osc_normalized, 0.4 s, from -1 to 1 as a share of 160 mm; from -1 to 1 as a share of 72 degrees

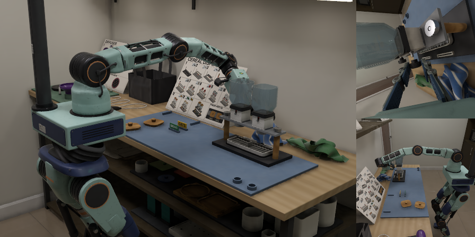R 643 -192 164, -29 -81 -51, 2 53 -85, 33. Base. Camera -716 -1325 669, 62 72 -30, 76 -65 1

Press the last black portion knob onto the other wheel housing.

[-0.034, -0.003, 0.002, 0.000, 0.000, 0.000, 0.54, 0.000, 0.000, 0.000]
